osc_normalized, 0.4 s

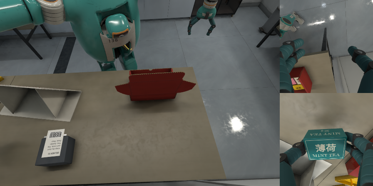R 272 -747 908, -9 0 -100, 1 -100 0, 63, tips 0 -42 145, 12 39 146, -12 39 146. L 308 426 972, 0 0 -100, 70 72 0, 88, tips 0 53 145, 12 -52 147, -12 -52 147. Base. Camera 742 -234 1491, -45 25 -86, 53 85 -4

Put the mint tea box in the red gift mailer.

[0.064, 0.077, 0.020, -0.001, 0.000, 0.028, 0.23, 0.000, 0.000, 0.000, 0.000, 0.000, 0.000, 0.000, 0.000, 0.000, 0.000, 0.000, 0.000, 0.000, 0.000, 0.000, -0.40, 0.000, 0.000, 0.000, 0.000, 0.000, 0.000, 0.000, 0.000, 0.000, 0.000, 0.000, 0.000]
